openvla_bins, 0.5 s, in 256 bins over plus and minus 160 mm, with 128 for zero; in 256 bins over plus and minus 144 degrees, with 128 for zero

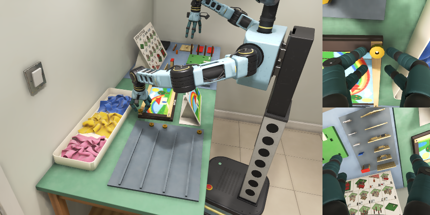R 206 -474 1575, -2 83 56, -48 48 -73, 112, tips 19 -66 131, 19 66 131, -19 66 131, -19 -66 131. L -108 1 1335, 0 72 69, -99 -10 11, 32, tips 19 25 131, 19 -24 131, -19 -24 131, -19 24 130. Base. Camera 798, 2 -83 -56

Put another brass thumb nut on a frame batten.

128 128 128 128 128 128 255 128 128 128 128 128 128 128 128 128 128 128 128 142 121 112 127 128 128 74 128 128 128 128 128 128 128 128 128 128 128 128 128 128 128
